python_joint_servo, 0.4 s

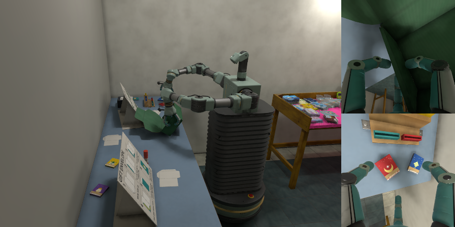R joints 111 70 -117 88 -136 92 -67, 516 -597 115, 22 -38 -90, -53 -82 22, 117, tips 0 -67 147, 58 33 147, -57 33 146. L joints 93 14 -92 73 -118 116 -76, 534 53 98, -17 2 -99, -12 -99 0, 34, tips 0 25 133, 22 -13 133, -22 -12 133. Torso joints 256. Base. Camera 776 1685 896, -13 -91 -40, -99 14 0
right.servo_j([1.937, 1.220, -2.048, 1.529, -2.374, 1.609, -1.174])
right.gripper.move(0.117)
right.move_thumb(0.000, -0.067, 0.147)
right.move_index(0.058, 0.033, 0.147)
right.move_middle(-0.057, 0.033, 0.146)
left.servo_j([1.618, 0.241, -1.610, 1.279, -2.067, 2.033, -1.334])
left.gripper.move(0.034)
left.move_thumb(0.000, 0.025, 0.133)
left.move_index(0.022, -0.013, 0.133)
left.move_middle(-0.022, -0.012, 0.133)
torso.move(0.256)
base.move(0.000, 0.000, 0.000)

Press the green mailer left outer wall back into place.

right.move_thumb(0.000, -0.067, 0.146)
right.move_index(0.057, 0.033, 0.146)
left.servo_j([1.614, 0.238, -1.611, 1.278, -2.068, 2.030, -1.329])
left.gripper.move(0.014)
left.move_thumb(0.000, 0.014, 0.132)
left.move_index(0.013, -0.008, 0.133)
left.move_middle(-0.013, -0.007, 0.133)
